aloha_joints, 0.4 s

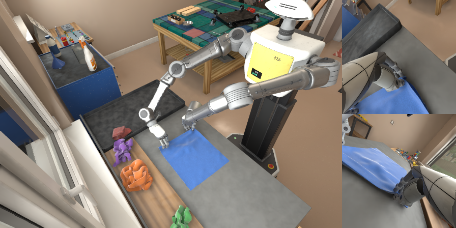R joints 61 40 -109 41 4 62 53, 677 -212 26, 0 31 -95, 0 95 31, 7, tips 17 39 134, 25 60 137, 7 64 136, -11 63 132. L joints 95 -4 -128 65 -44 21 150, 463 -209 27, 0 29 -96, 0 96 29, 7, tips 17 -40 134, 25 -62 136, 7 -65 135, -12 -67 133. Torso joints 794. Base. Camera 1027 448 1061, -37 -59 -72, -81 59 -7
[1.659, -0.069, -2.242, 1.136, -0.772, 0.368, 2.612, 0.07, 0.017, -0.040, 0.134, 0.025, -0.062, 0.136, 0.007, -0.065, 0.135, -0.012, -0.067, 0.133, 1.058, 0.693, -1.906, 0.716, 0.070, 1.082, 0.924, 0.07, 0.017, 0.039, 0.134, 0.025, 0.060, 0.137, 0.007, 0.064, 0.136, -0.011, 0.063, 0.132, 0.794, 0.000, 0.000, 0.000]

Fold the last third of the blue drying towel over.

[1.642, -0.065, -2.198, 1.116, -0.848, 0.406, 2.656, 0.42, 0.014, -0.021, 0.134, 0.025, -0.080, 0.136, 0.007, -0.081, 0.135, -0.012, -0.080, 0.131, 1.063, 0.700, -1.908, 0.715, 0.068, 1.092, 0.927, 0.42, 0.014, 0.020, 0.134, 0.024, 0.081, 0.135, 0.007, 0.081, 0.135, -0.011, 0.081, 0.131, 0.795, 0.000, 0.000, 0.000]
